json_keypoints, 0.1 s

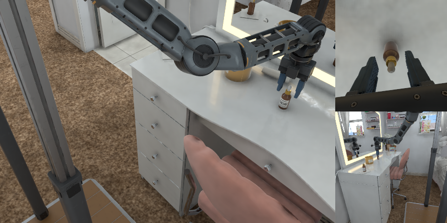R 835 -383 382, 0 0 -100, 16 -99 0, 50. Camera -59 -716 1097, 51 52 -69, 72 -69 2
{"arm": {"points": [834.7, -382.0, 502.4, 829.0, -348.0, 382.3, 840.2, -417.1, 382.6]}}

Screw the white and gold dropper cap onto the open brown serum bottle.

{"arm": {"points": [834.6, -381.4, 502.5, 828.7, -346.0, 382.3, 840.5, -418.0, 382.7]}}
